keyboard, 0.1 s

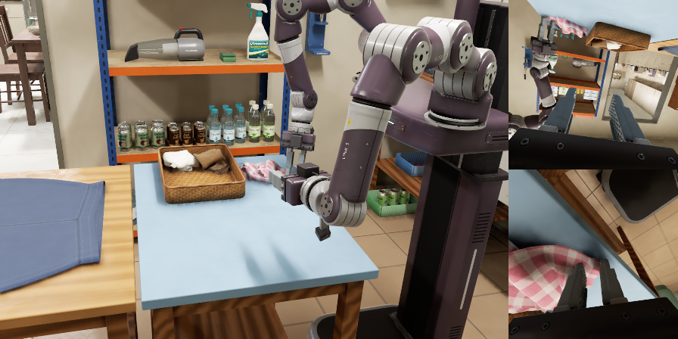R 138 581 1321, -10 95 -30, 96 1 -28, 23. L 81 417 933, -38 15 91, -92 0 -38, 50. Base. Camera 1398, 1 40 92, 100 -3 0

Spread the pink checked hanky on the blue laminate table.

R> a1 x8
